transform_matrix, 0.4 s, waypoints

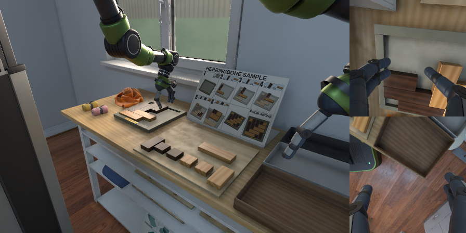R 659 -69 1030, 0 0 -100, 100 0 0, 126, tips 0 -75 146, 12 74 147, -12 74 147. L 266 624 861, 8 10 -99, -60 -79 -13, 61, tips 0 39 145, 12 -38 147, -12 -39 147. Base. Camera 384 -430 1269, -6 91 -42, 100 6 -1
right matrix: 0.000 1.000 -0.003 0.659 1.000 0.000 -0.002 -0.069 -0.002 -0.003 -1.000 1.030; gripper: 0.126; thumb: 0.000 -0.075 0.146; index: 0.012 0.074 0.147; middle: -0.012 0.074 0.147
left matrix: 0.793 -0.604 0.082 0.266 -0.610 -0.787 0.096 0.624 0.006 -0.126 -0.992 0.861; gripper: 0.061; thumb: 0.000 0.039 0.145; index: 0.012 -0.038 0.147; middle: -0.012 -0.039 0.147
base: 0.000 0.000 0.000

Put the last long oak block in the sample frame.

left matrix: 0.792 -0.593 0.145 0.357 -0.610 -0.772 0.178 0.491 0.007 -0.229 -0.973 0.867; gripper: 0.058; thumb: 0.000 0.038 0.145; index: 0.012 -0.037 0.147; middle: -0.012 -0.037 0.147
